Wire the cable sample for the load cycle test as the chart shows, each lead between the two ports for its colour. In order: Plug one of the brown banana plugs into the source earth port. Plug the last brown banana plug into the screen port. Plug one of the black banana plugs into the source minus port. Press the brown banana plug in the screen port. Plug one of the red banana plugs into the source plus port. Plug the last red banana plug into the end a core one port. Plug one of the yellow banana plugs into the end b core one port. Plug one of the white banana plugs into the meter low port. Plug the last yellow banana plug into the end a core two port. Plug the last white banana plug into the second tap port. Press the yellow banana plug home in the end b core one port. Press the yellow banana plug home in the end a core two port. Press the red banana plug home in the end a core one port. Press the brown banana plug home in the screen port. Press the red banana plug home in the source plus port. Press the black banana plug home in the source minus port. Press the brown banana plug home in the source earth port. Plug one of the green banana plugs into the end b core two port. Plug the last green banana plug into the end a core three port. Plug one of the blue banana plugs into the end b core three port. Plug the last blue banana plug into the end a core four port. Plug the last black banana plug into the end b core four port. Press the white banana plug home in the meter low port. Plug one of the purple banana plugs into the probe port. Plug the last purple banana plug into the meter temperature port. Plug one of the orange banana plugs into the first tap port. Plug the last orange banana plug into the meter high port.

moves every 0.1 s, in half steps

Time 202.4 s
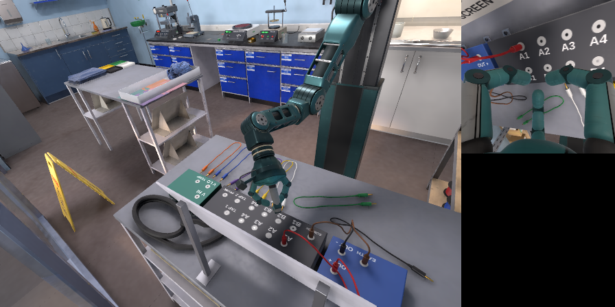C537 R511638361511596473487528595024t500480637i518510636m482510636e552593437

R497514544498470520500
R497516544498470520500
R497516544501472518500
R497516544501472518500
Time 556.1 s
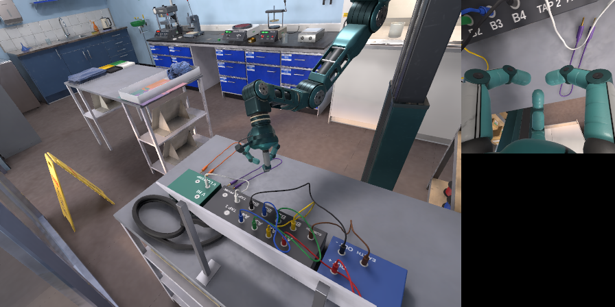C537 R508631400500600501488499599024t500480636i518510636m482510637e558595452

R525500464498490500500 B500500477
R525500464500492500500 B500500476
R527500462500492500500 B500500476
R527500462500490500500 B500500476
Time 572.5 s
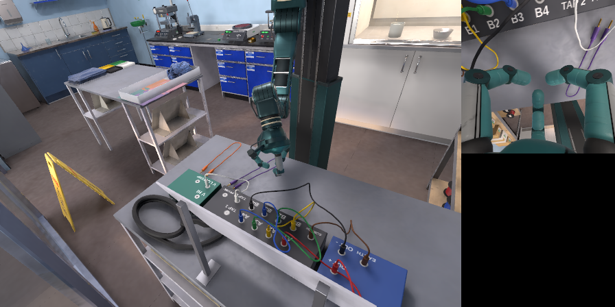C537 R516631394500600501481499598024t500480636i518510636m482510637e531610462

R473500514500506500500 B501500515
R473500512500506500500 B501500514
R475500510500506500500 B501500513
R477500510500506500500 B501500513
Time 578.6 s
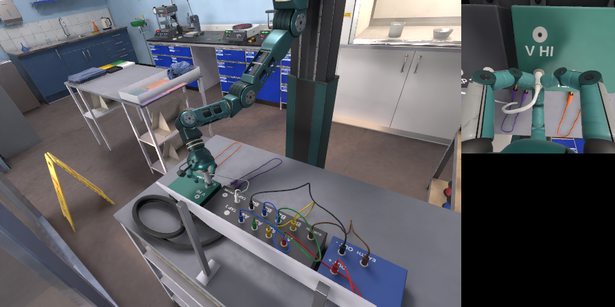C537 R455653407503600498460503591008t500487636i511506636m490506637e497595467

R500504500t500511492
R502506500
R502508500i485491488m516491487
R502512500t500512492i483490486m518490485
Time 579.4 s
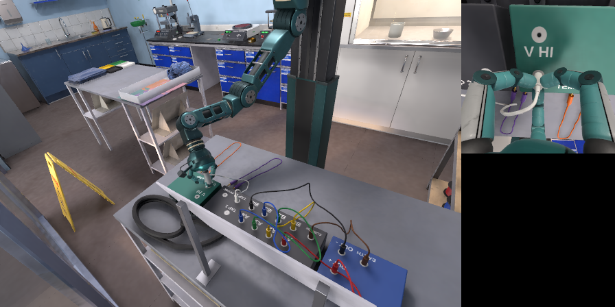C537 R455654407502600497460503591007t500488635i511506636m490506636e497595467

R502522500
R502522500
hold
hold
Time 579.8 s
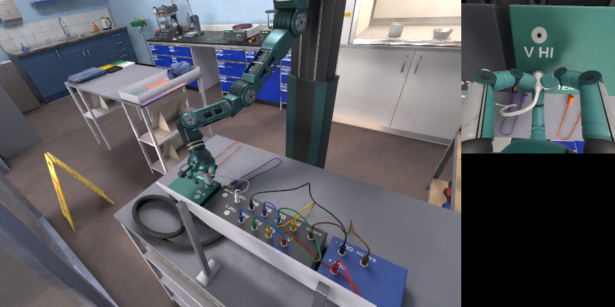C537 R455654407502600497460504591008t500488635i511506635m490506636e497594467

R502516500
R500510500
R500502500
R500496500
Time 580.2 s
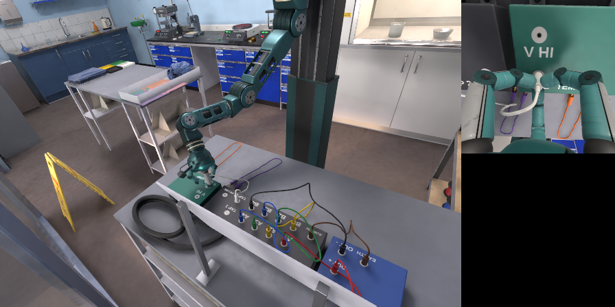C537 R455654407503600498460503591007t500488635i511506636m490506636e497595467

R500494500
Rt500510493i485492488m516491487
Rt500509493i487492489m514492488
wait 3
R500494500
R500492500
hold
hold
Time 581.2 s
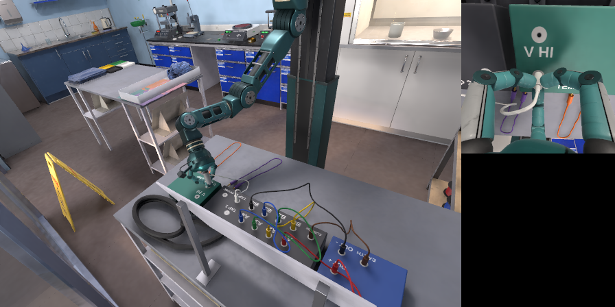C537 R455654407503600498460503591007t500488636i511506636m490506637e497595467

R500494500t500505497i492495495m508495494
R502496500t500501500i499499500m501499500
Rt500499500i501500500m499500500
Rt500499499i502501499m499501499
R500500500t500498499i502501499m498501499
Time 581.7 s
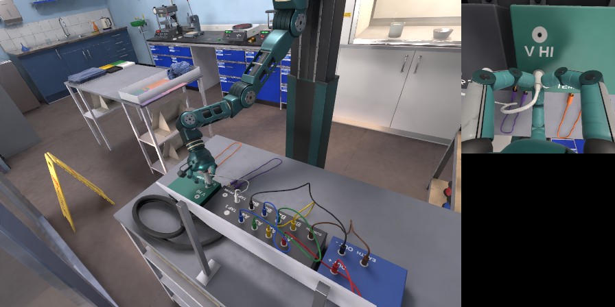C537 R455653407503600498460503591011t500486636i512507637m488507637e497595467

Rt500498499i502501499m498501499
Rt500494500i505503500m494504500
Rm495503500
hold
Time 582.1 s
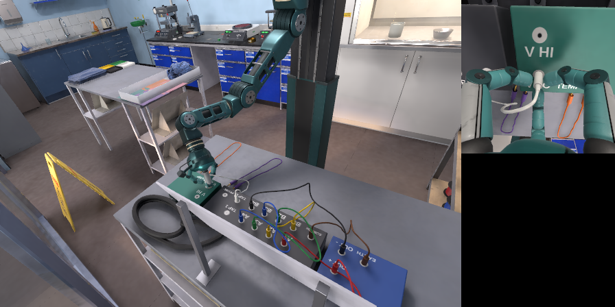C537 R455653407503600498460503591021t500481636i516509636m484509637e497595467

hold
R502502502
R502506502
hold
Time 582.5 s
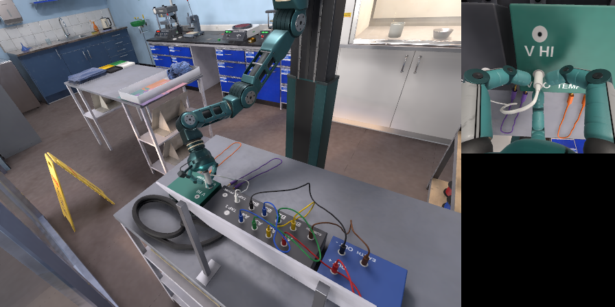C537 R455654407503600498460503591024t500480636i518510636m482510637e497595467

hold
hold
R500484500
R500468502
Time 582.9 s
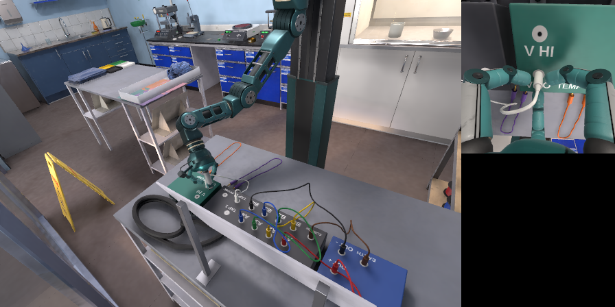C537 R455653407503600498460503591024t500480636i518510636m482510637e497595467

R504452506
R505444512502502500500
R508450523506508500500
R514464531508516501500
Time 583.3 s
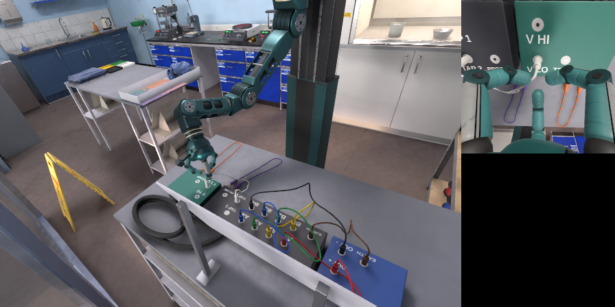C537 R456642410502600499462502592024t500480636i518510636m482510637e498597468

R517480539512524503500
R517490541514526503500
R512498525510516501500
R503500508504506500500
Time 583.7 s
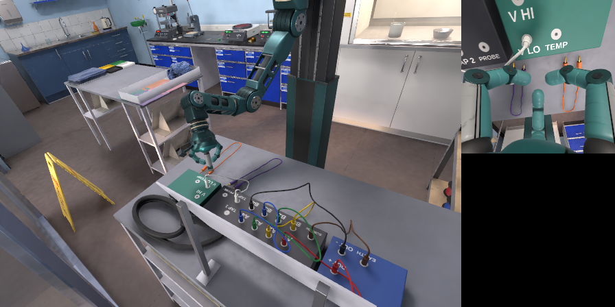C537 R459639418501600506477494597024t500480636i518510636m482510637e502603471

hold
hold
hold
hold
hold
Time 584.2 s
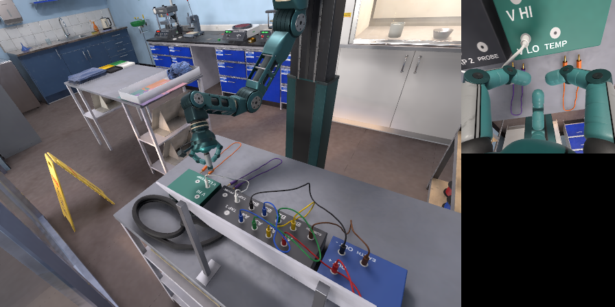C537 R459639418501600507477493597024t500480636i518510636m482510637e502603471

R500498498
hold
hold
hold
R514508523506512500500t500494501i505503500m495503500
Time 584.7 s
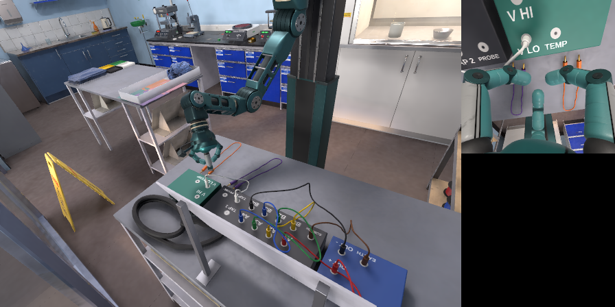C537 R459639417501600507477493597024t500480636i518510636m482510637e502603471

R529518544512522503500t500488502i510506500m491505500
R536524551514526505500t500486505i514508506m487508506
R540528547512524503500t500485511i515509514m486508512
R543534541512522503500t500485514m488507513
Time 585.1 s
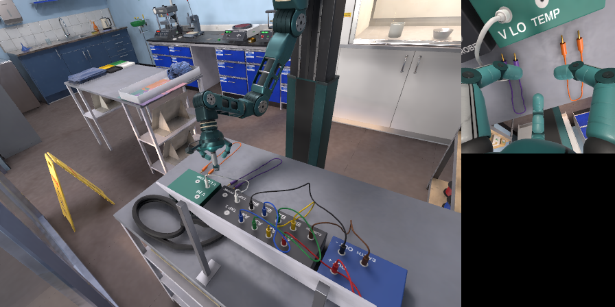C537 R466644428500599515495485599055t500464642i532518643m469518643e510611476

R541540535512520503500i509505509m491505509
R540546525508514501500
R539550519504506500500m498501502
R529544508
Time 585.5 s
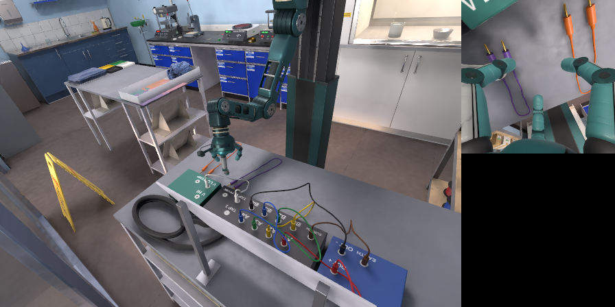C537 R475653434501598521505479598075t500454653i540523652m460523652e519618481

R516532501
R506518498
hold
hold
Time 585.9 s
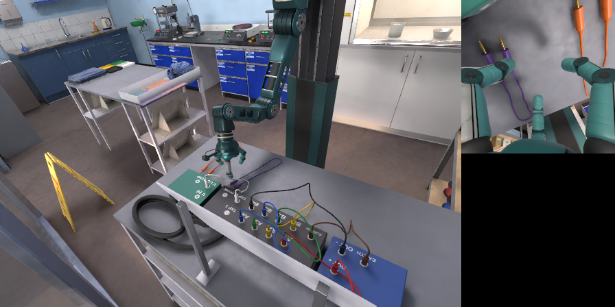C537 R477658434501598521505479598076t500454653i541523652m460523652e521620483

hold
R507508489494500500500
R514518479488502501500
R524522472484500501500
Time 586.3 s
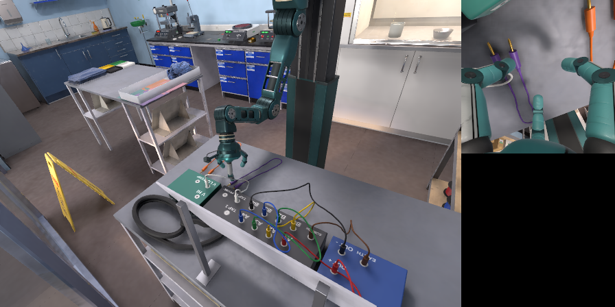C537 R479660431501599515506485599076t500454653i541523652m460523652e523621484

R531516466482500501500
R539508461486500501500
R545504457
R550502456498500500500
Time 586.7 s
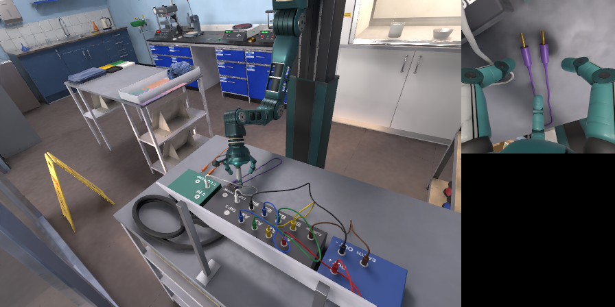C537 R488662422500600508505492600076t500454653i541523652m460523652e528623484

R550500456
R547500458
R545500459
R543498463
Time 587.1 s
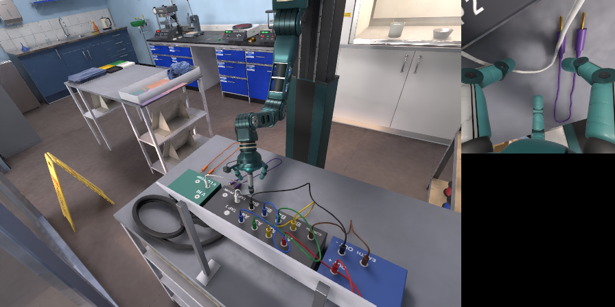C537 R498662412500600508505492600076t500454653i541523652m460523652e531622480

R541498467
R532500474
R519500485
R500500504
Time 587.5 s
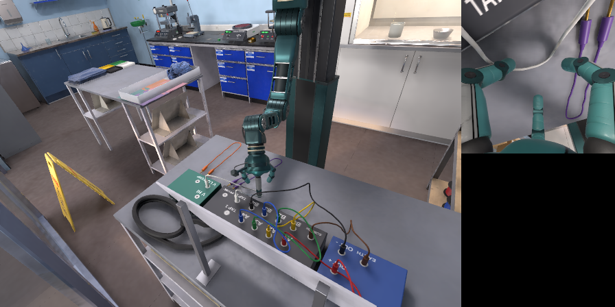C537 R503662408500600507505493600076t500454653i541523652m460523652e533621478

R480500523
R465500539
R456498551504500500500
R450496554508500501500
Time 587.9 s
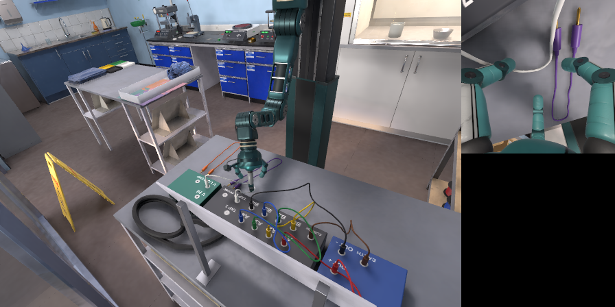C537 R496662417500600509506491599076t500454653i541523652m460523652e531622482

R448498554510500499500
R448496552510500499500
R452496546512500499500
R459496537512500499500
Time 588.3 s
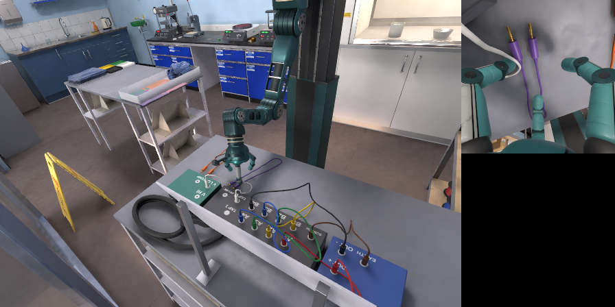C537 R486661427501599516505484599076t500454653i541523652m460523652e527622483

R470496528512500501500
R483498517
hold
hold
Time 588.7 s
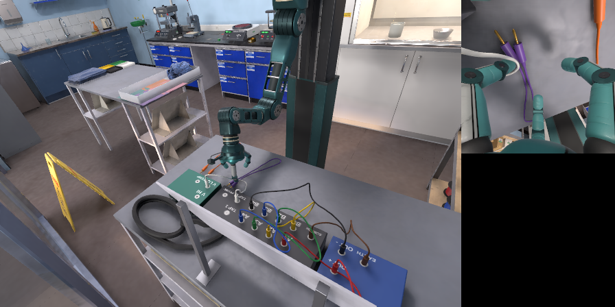C537 R482661431501598521505479598076t500454653i541523652m460523652e524621483

hold
hold
R510492501
R518482501
R515472507
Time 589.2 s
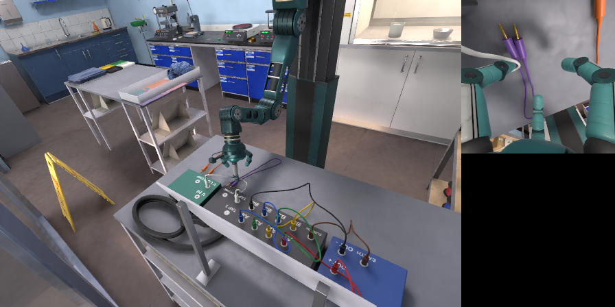C537 R484659431501598521505479598076t500454653i541523652m460523652e525621483

R507466515
R488474521
R468488526
R450504518
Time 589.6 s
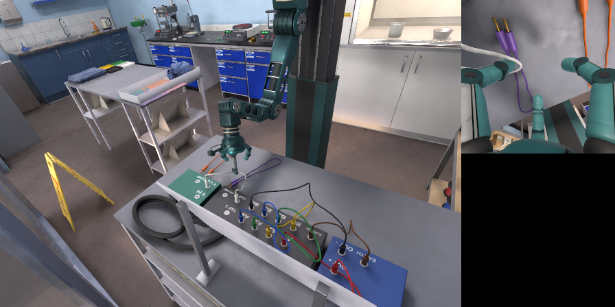C537 R483654434501598521505479598076t500454653i541523652m460523652e524621484

R445516508
R464512501
hold
R498500500
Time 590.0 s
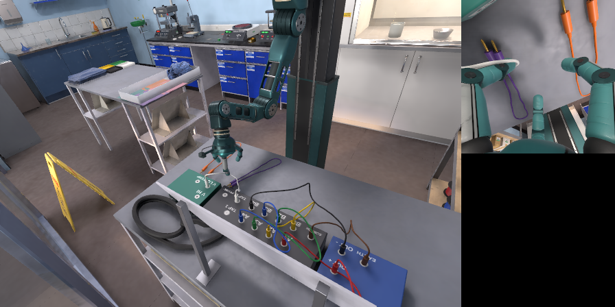C537 R474656436501598521505479598076t500454653i541523652m460523652e520619483

R500500500
R502500498
R511502485
R522506470
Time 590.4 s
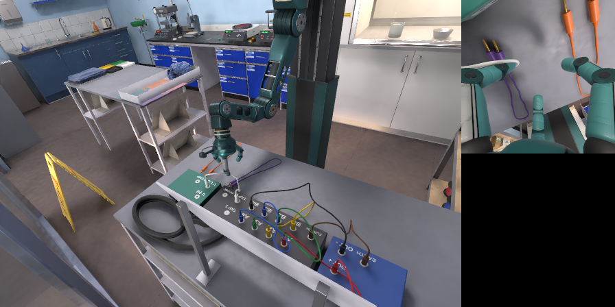C537 R475656435501598521505479598076t500454653i541523652m460523652e520619483

R533506460498500500500
R541504459496500500500
R543496465496500500500
R540486475496500500500
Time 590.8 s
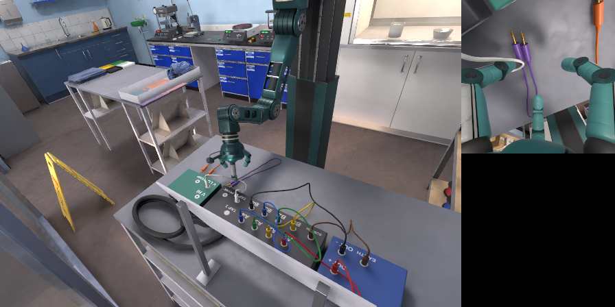C537 R483657427501598519505481598076t500454653i541523652m460523652e523620480

R535470493496500500500
R533462513
R534470533502500500500
R536488549
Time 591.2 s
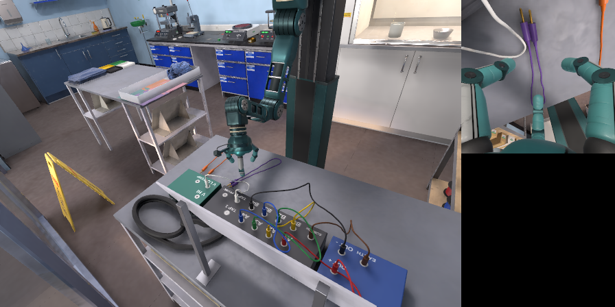C537 R489651427501599517505483598076t500454653i541523652m460523652e527621482

R536506559506500498500
R531520561506500498500
R526534554
R522542546
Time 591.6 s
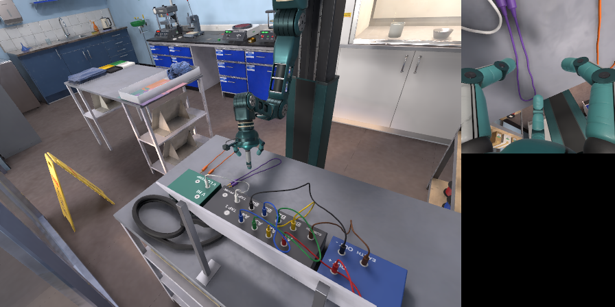C537 R497654441501598520505480598076t500454653i541523652m460523652e534626491

R516542531
R509536517
R502522506
R500508502
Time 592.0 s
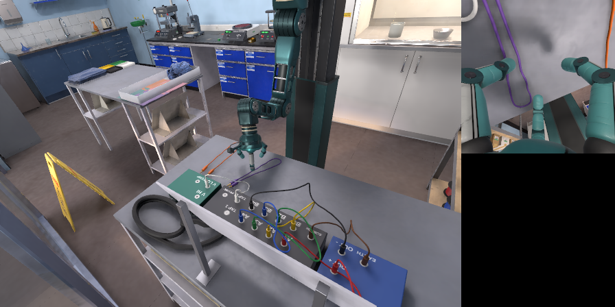C537 R500661446501598521505479598076t500454653i541523652m460523652e538628497

hold
hold
R496512498
R494522496
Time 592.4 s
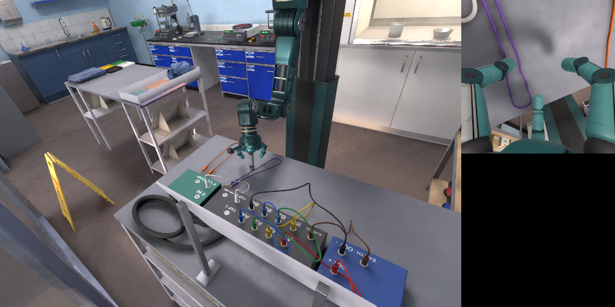C537 R500661446501598521505479598076t500454653i541523652m460523652e538628497

R490520495
R487514493
R473506484
R464502479t500499500
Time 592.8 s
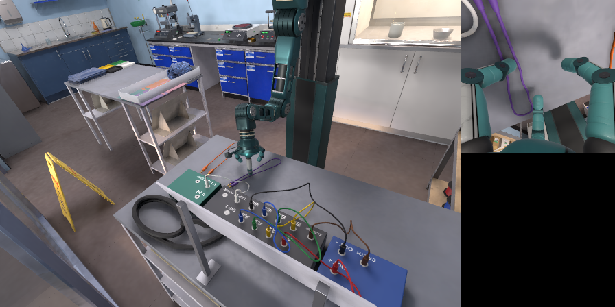C537 R496665443501598521505479598075t500455652i541523652m460523652e537627496

R458502477t500498500
R457502481
R458502493
R459502509t500497500
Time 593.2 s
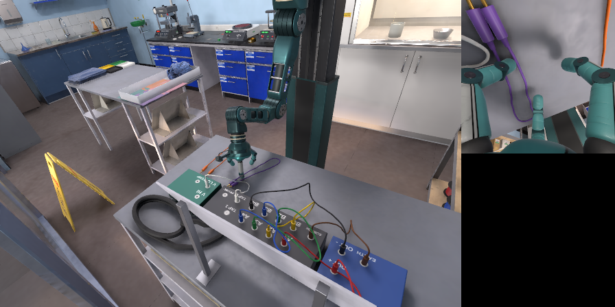C537 R487665440501598520505479598075t500455652i541523652m460523652e531625491

R458502521t500497501
R458502527
R460502529
R466504527
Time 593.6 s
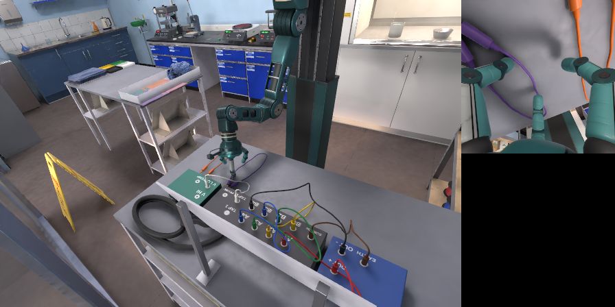C537 R479665445501598520505480598077t500452653i541523652m460523652e527624491

R476504520
R485504513
R491502507t500501500
hold
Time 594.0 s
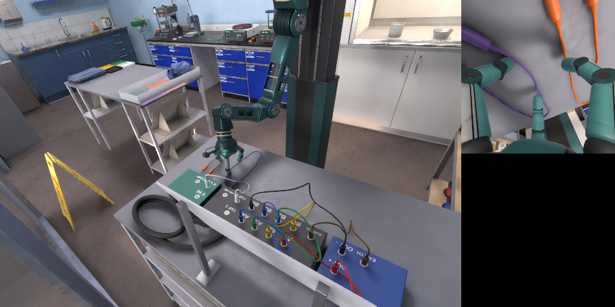C537 R475665448501598520505480598077t500452653i541523652m460523652e525624492

hold
Rt500501500
Rt500501500
hold
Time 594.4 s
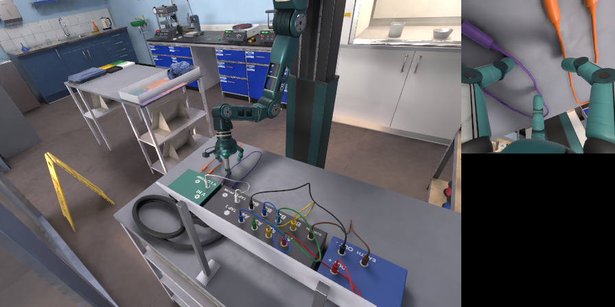C537 R475665448501598520505480598077t500453653i541523652m460523652e525624492

hold
Rt500501500
R498502506t500502500
R491500515
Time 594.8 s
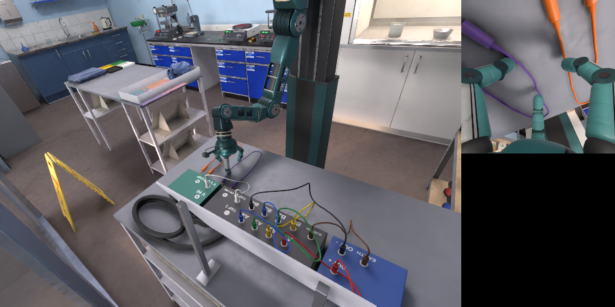C537 R474665448501598520505480598076t500453652i541523652m460523652e525624492

R482498525
R480498527
R486496521t500499500
R502492506
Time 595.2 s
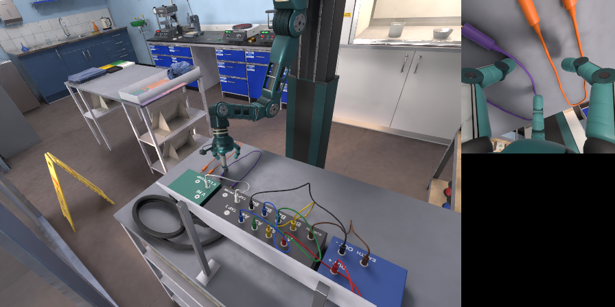C537 R471665453501598520505480598075t500455653i541523652m460523652e524624494

R521486492
R538482479
R548482472
R557488466
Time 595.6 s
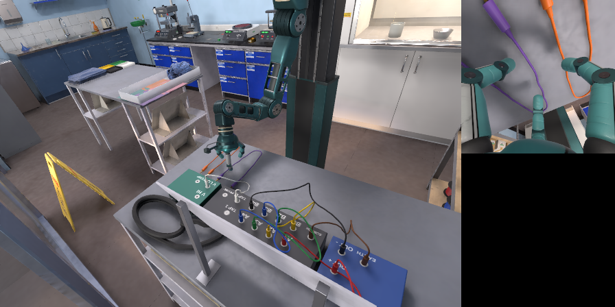C537 R478661449501598521505479598076t500454653i541523652m460523652e527625493

R559494464
R559500464
R553506468
R546512474
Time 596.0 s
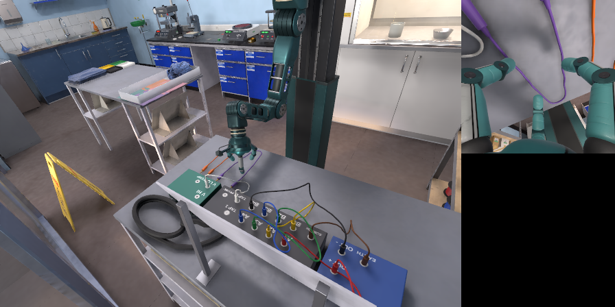C537 R490661442501598521505479598076t500454653i541523652m460523652e532626492

R534516481
R519518489
R504516498
R489508509
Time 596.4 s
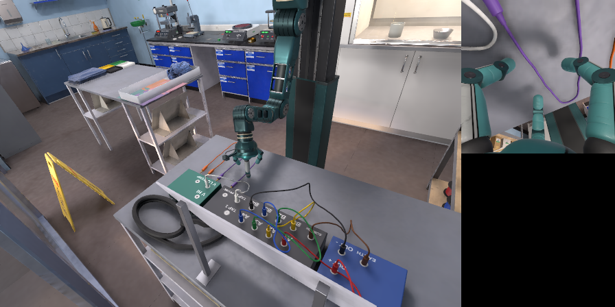C537 R495664439501598521505479598076t500454653i541523652m460523652e535626492

R477502518
R468500526
R464500529
R466500529
